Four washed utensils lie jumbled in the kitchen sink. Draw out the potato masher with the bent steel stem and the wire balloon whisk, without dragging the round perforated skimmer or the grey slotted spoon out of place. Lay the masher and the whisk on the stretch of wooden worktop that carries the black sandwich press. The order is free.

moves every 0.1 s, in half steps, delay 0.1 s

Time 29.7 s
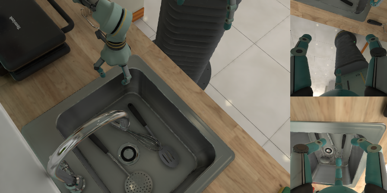C564 R489681359497600491597505523073t500456646i539522647m462522647e455633424 L554615380500600500400500507142t500582647i571459647m429459647e620572402

R511532434499456504500
R509538441498456506500
R507548451498458506500
R504556459499458504500
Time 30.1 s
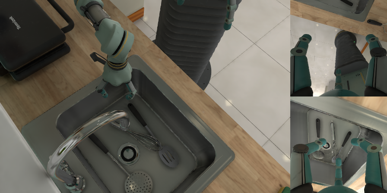C564 R490687346497600491586507550073t500456646i539522647m462522647e463633416 L554615380500600500400500507142t500582647i571459647m429459647e619572402

R503568467501456504500
R501574473501456504500
R501578481499458504500
R498578487499460504500
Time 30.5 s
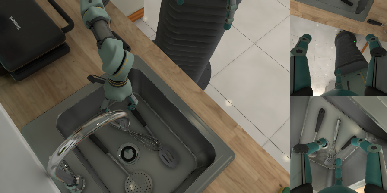C564 R491700338497600491569509572073t500456646i539522647m462522647e470638411 L554615380500600500400500507142t500582647i571459647m429459647e619572402

R499566491499466504500
R500548494499474504500
R501526496
hold
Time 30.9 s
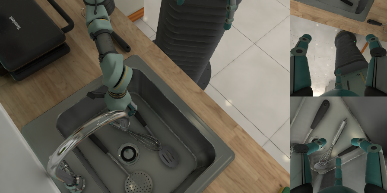C564 R490713336497599490551510586073t500456646i539522647m462522647e474645410 L554615380500600500400500507142t500582647i571459647m429459647e619572402

hold
R503494503500500500500
hold
hold
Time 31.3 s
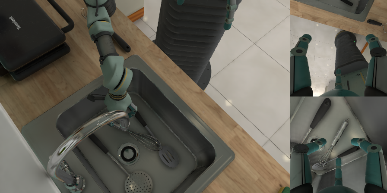C564 R490715335497599490549511587073t500456646i539522647m462522647e474646410 L554615380500600500400500507142t500582647i571459647m429459647e619572402

hold
hold
hold
R501496504
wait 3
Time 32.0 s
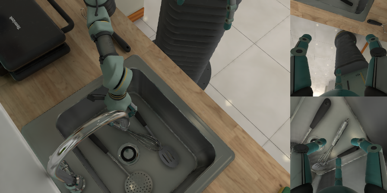C564 R490714335497599490549510587073t500456646i539522647m462522647e474646410 L554615380500600500400500507142t500582647i571459647m429459647e619572402

R502518501
R501542498
R501558496
R502558494
R501556496
